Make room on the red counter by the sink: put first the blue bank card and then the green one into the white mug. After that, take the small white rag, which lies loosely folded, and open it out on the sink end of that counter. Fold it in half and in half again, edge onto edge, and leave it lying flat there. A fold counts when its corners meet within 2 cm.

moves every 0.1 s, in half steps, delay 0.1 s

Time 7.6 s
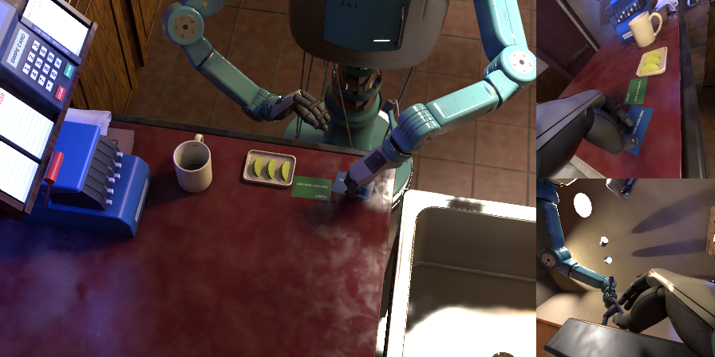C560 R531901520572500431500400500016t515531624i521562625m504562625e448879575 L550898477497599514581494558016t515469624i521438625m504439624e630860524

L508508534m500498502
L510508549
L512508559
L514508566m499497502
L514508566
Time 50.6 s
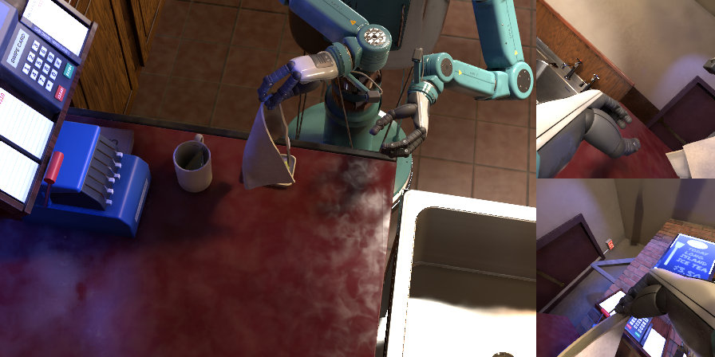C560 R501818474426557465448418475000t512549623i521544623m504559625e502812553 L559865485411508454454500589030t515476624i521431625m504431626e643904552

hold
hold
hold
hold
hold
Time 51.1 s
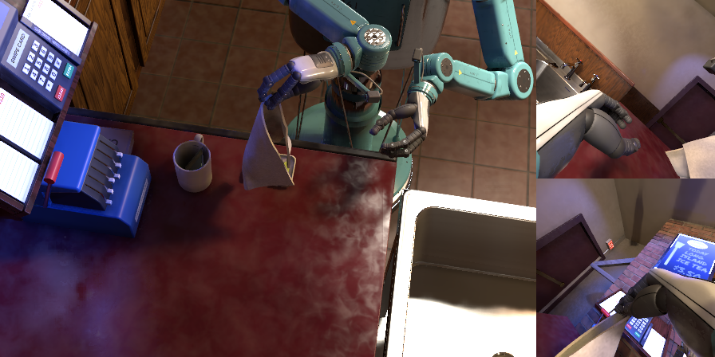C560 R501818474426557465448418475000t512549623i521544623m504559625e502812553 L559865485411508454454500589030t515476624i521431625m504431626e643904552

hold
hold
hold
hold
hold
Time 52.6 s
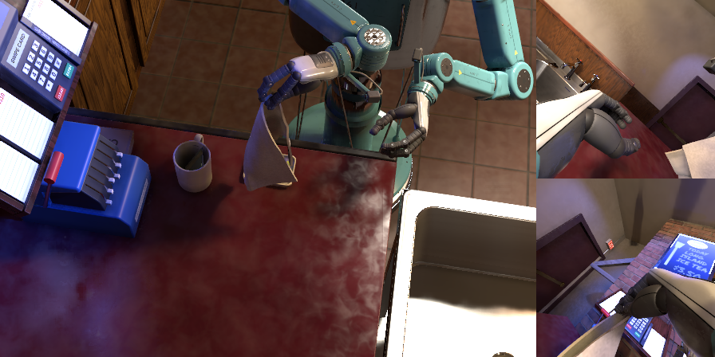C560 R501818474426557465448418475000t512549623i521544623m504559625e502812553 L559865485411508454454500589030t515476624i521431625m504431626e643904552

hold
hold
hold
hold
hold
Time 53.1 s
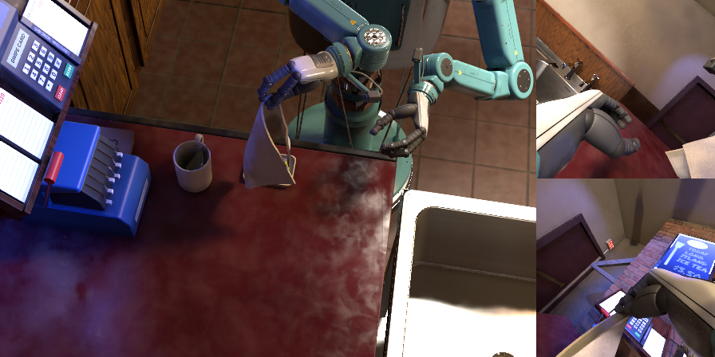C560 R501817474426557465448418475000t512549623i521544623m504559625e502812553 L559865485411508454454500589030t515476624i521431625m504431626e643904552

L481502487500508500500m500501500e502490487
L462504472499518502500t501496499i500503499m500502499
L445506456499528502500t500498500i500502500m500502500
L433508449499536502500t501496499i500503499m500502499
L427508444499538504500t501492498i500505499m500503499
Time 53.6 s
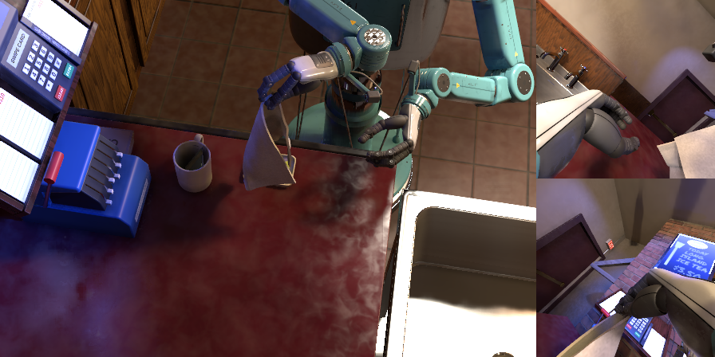C560 R501817474426557465448418475000t512549623i521544623m504559625e502812553 L550866479406507468468500595026t515473624i521433625m504433625e642901548

L427508443501538504500t500500501i500499500m499500500
L425508445501538504500t500500501i500501500m500501500
L426506447499536504500t499505502i500497501m500498501e476398432
L428506455499530504500e466390435
L434504461499522502500e453396447
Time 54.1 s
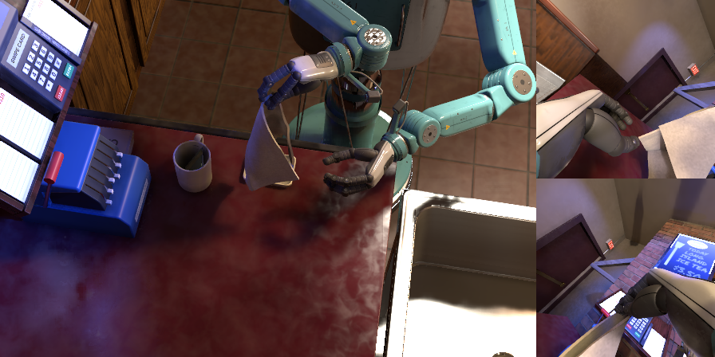C560 R501817474426557465448418475000t512549623i521544623m504559625e502812553 L530868466400503501501500600024t515473624i521434625m504433625e636884533

L438504475500512500500e443436469
L440500487
L439504497
L441504499
L462502499
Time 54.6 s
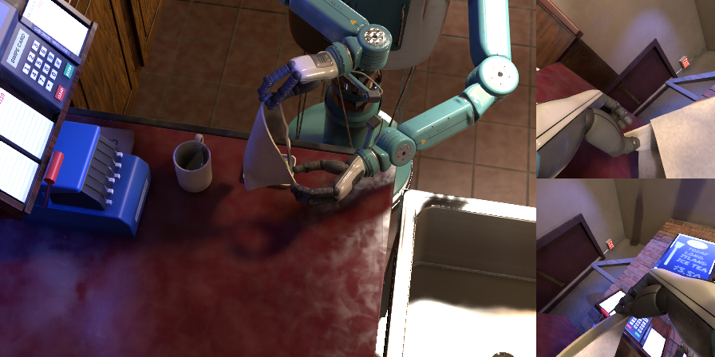C560 R501817474426557465448418475000t512549623i521544623m504559625e502812553 L513868462400502509509500600026t515474625i521433625m504432625e622870526

L485500500
hold
Lt500495500i500502500m500503500
Lt500493500i500505500m500505500
Lm500505500
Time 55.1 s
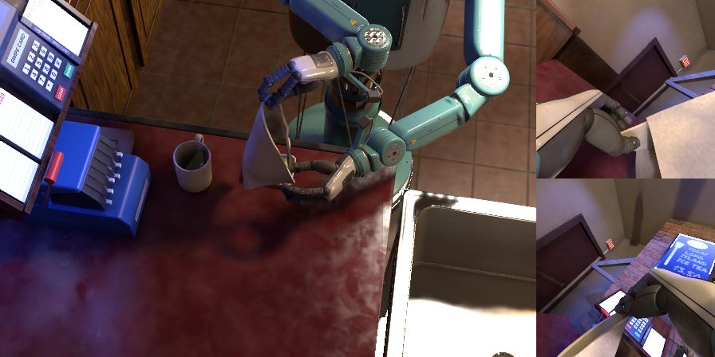C560 R501818474426557465448418475000t512549623i521544623m504559625e502812553 L510869462400502509509500600023t515472625i521434625m504434625e617870526

Lt500494500i500505500m500505500
Lt500495500i500505500m500505500
Lt500495500i500505500m500505500
Lt500495500i500505500m500505500
Lt500495500i500505500m500505500
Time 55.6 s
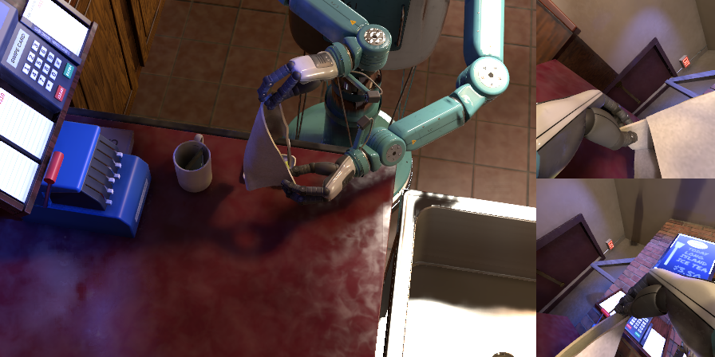C560 R501818474426557465448418475000t512549623i521544623m504559625e502812553 L510869462400502509509500600007t515463625i521441625m504441625e617870526

Lt500494500i500505500m500505500
Lt500493500i500506500m500506500
Lt500493499i500506499m500506499
Lt500492499i500508499m500506500
Lt500495498i500505499m500502499
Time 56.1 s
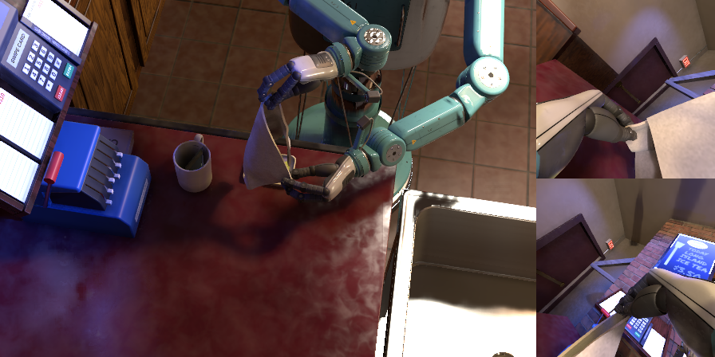C560 R501818474426557465448418475000t512549623i521544623m504559625e502812553 L510869462400502509509500600000t515460626i522445627m504448626e617870526

Lt501480493i498515495m501508496
Lt503465485i497524490m501512493
Lt505456478i496529485m501515491
Lm501515492
hold
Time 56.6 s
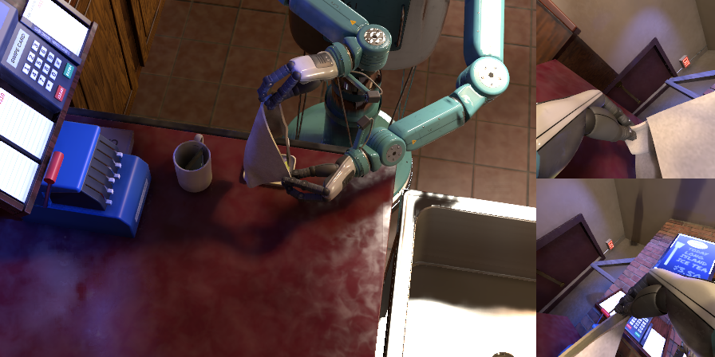C560 R501818474426557465448418475000t512549623i521544623m504559625e502812553 L510869462400502509509500600000t515459626i522447626m504449626e617870526

hold
hold
hold
hold
hold
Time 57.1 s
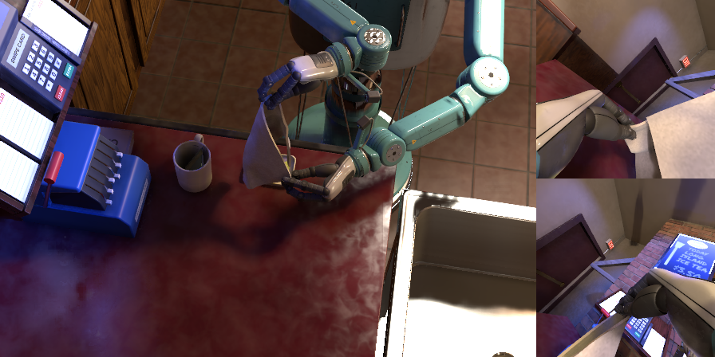C560 R501818474426557465448418475000t512549623i521544623m504559625e502812553 L510869462400502509509500600000t515459626i522447627m504449626e617870526

hold
hold
hold
hold
hold
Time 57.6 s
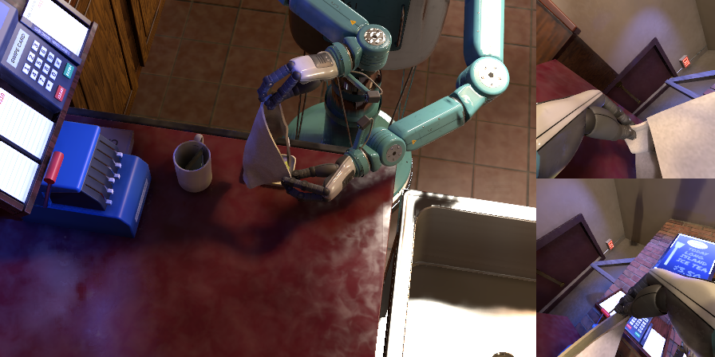C560 R501818474426557465448418475000t512549623i521544623m504559625e502812553 L510869462400502509509500600000t515459626i522447627m504449626e617870526

hold
hold
hold
R501500504500492500500 L513494502492498494500
R502500506500484500500 L529488506485496486500
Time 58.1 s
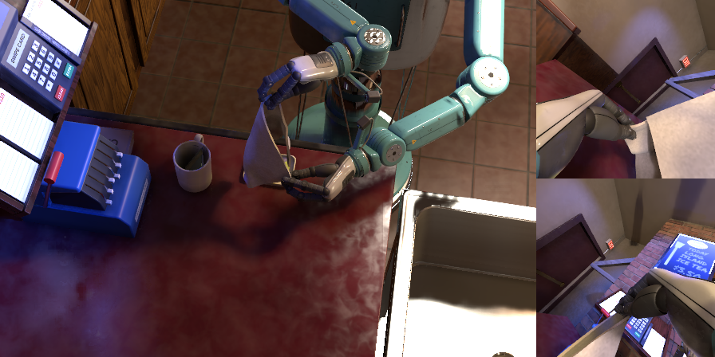C560 R501818474426557464448418475000t512549623i521544623m504559625e502812553 L510869462400503509509500600000t515459626i522447627m504449626e617870526

R502500508500474500500 L544482508479494479500
R502502508500470500500 L552476512474492476500
R500502508500468500500 L553476511471490473500
R502504508502468499500 L553474511471490473500
R502502508502466499500 L552470512471492473500
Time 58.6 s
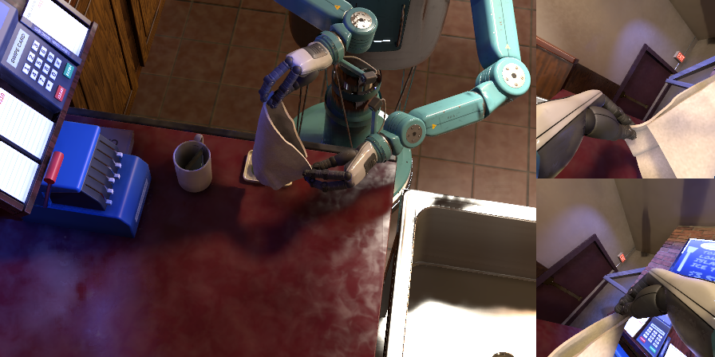C560 R502818475437557447456418463000t512549623i521544623m504559625e489808557 L523864464403524498503520598000t515458626i522447627m504449626e629872527

R502502508500466500500 L552466512473492473500
R500502508500466500500e440494528 L551462510473492473500
R500504508500468500500e444496529 L551458510471492473500
R498502509500468500500e444500529 L550458508471492473500
R500502506502466499500e442506530 L548456509473492473500
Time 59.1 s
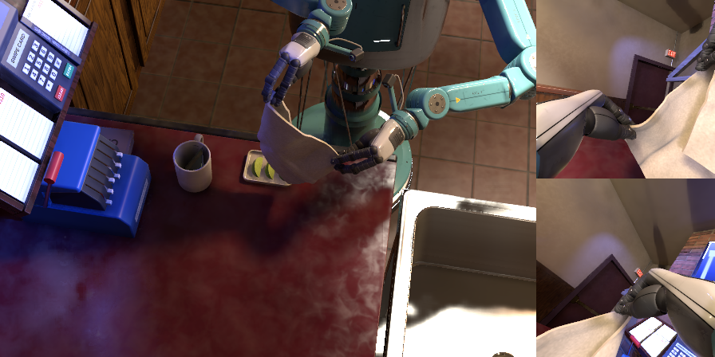C560 R503819477455557431469418452000t512549623i521544623m504559625e473806563 L536855466412544482504544590000t515458626i522447627m504450626e642864528

R500502506501466498500 L544452508473490473500
R498502507499468498500 L540450509473490473500
R498502507500468500500 L536448510471492473500
R500502506500466500500 L532446509471492473500
R500502506500466500500e451518533 L528446510473492473500
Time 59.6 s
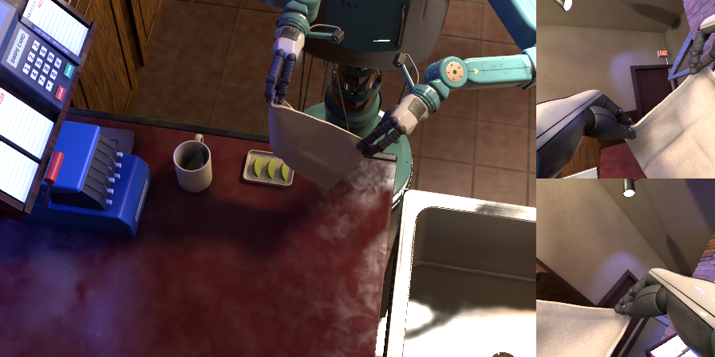C560 R504819478478557421485418445000t512549623i521544623m504558625e459809571 L548843468427556462510564576000t515458626i522447627m504450626e651853529

R497504505500466500500 L526446509473490473500
R497504505500466500500 L524446510473490473500
R497504505500466500500 L519444509473490473500
R499504504499466498500 L515442510473492473500e507452508
R499506504500468500500 L511444509474492474500e502452508
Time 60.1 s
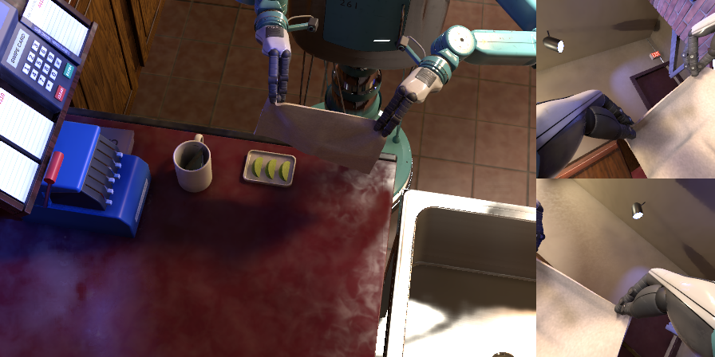C560 R505820480502557418502418443000t512549623i521544623m504558625e447815579 L555829469445560442521577560000t515458626i522447626m504450626e654841531

R497506503502472499500 L511452507477492480500
R499502502500480500500 L506464507483494484500
R499502502500488500500 L503482503491496490500
hold
hold
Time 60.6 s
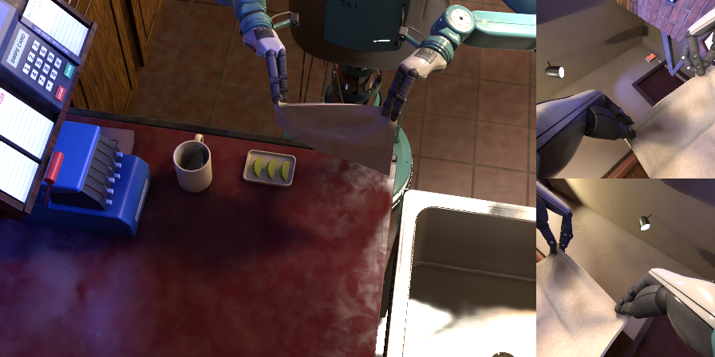C560 R505821481517558420513418444000t512549623i521544623m504558625e442820584 L557819471457558430530582549000t515458626i522447626m504450626e654833532

hold
hold
hold
hold
hold
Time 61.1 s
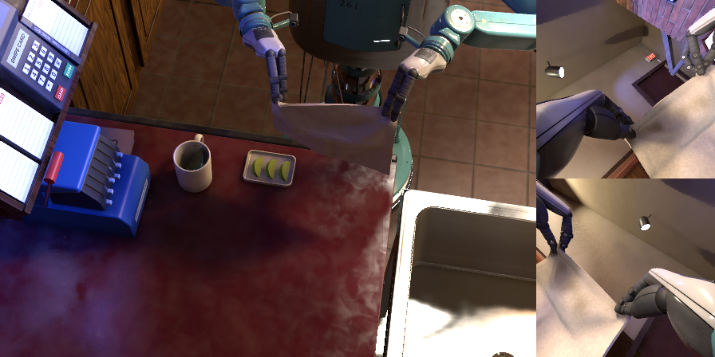C560 R505821481517558420513418444000t512549623i521544623m504558625e442820584 L557820471457558430530582549000t515458626i522447626m504450626e653833532

hold
hold
hold
hold
hold
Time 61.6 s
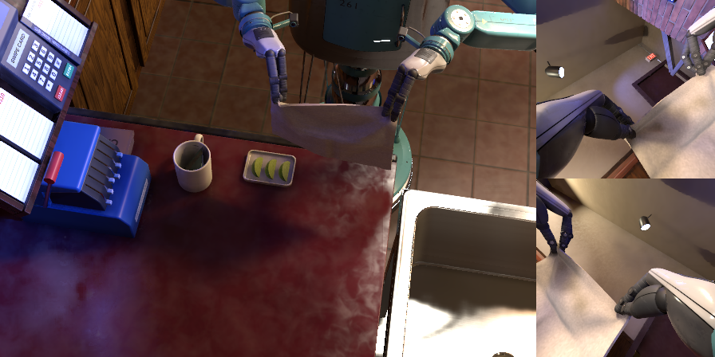C560 R505821481517558420513418444000t512549623i521544623m504558625e442820584 L557820471457558430530582549000t515458626i522447626m504450626e653833532

hold
hold
hold
hold
hold
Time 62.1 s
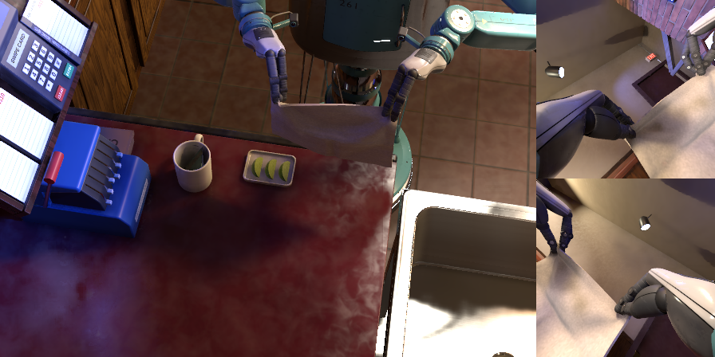C560 R505821481517558420513418444000t512549623i521544623m504558625e442820584 L557820471457558430530582549000t515458626i522447626m504450626e653833532

hold
hold
hold
hold
hold
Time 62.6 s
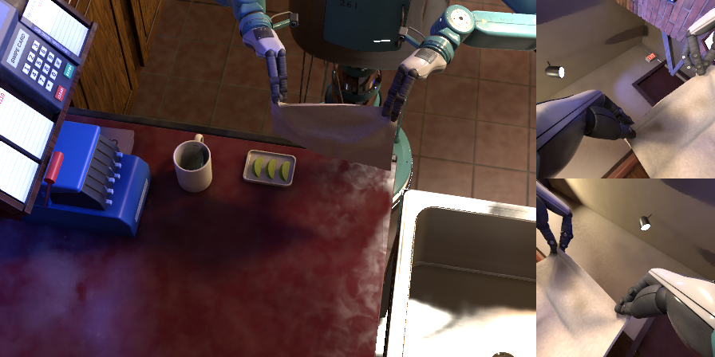C560 R505821481517558420513418444000t512549623i521544623m504558625e442820584 L557820471457558430530582549000t515458626i522447626m504450626e653833532

hold
hold
hold
hold
hold
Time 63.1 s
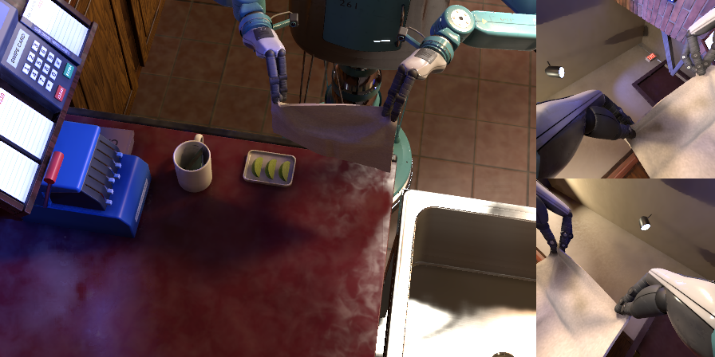C560 R505821481517558420513418444000t512549623i521544623m504558625e442820584 L557820471457558430530582549000t515458626i522447626m504450626e653833532

hold
hold
hold
hold
hold
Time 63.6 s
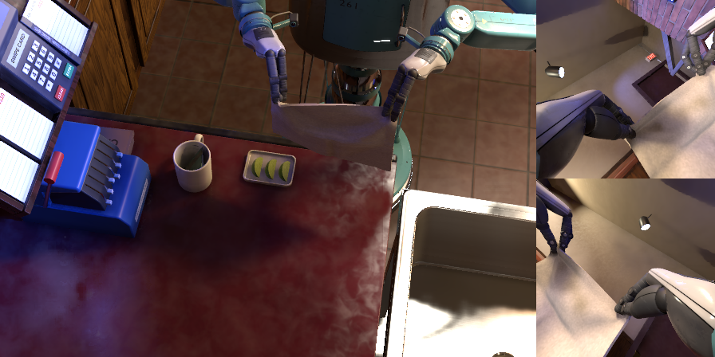C560 R505821481517558420513418444000t512549623i521544623m504558625e442820584 L557820471457558430530582549000t515458626i522447626m504450626e653833532

hold
R499506498e498518492 L500504500e496522493
R501520498e490560480 L499518498e490562482
R499538496502500499500e486598469 L499538496e484596474
R498552494e488616466 L498554494e479612473
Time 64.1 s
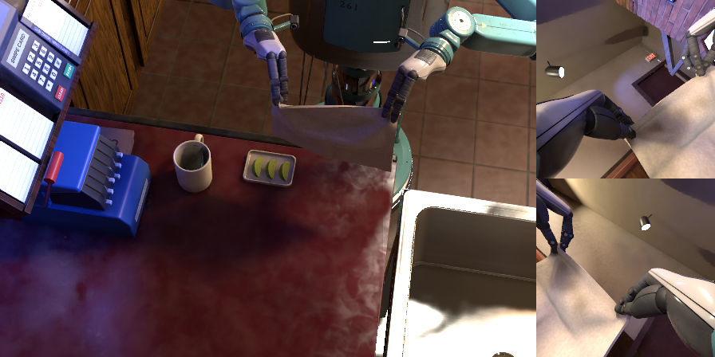C560 R505824481517558420513418444000t512549623i521544623m504558625e441825582 L557822471457558430530582549000t515458626i522447626m504450626e652838531

R497556497e491616469 L501556496e478612475
R500550500e496604472 L502550499e479600479
R500544500e499590475 L501544502e480586481
R500544500e501586475 L500544500e478582482
R500544500e502590472 L500542500e476584482
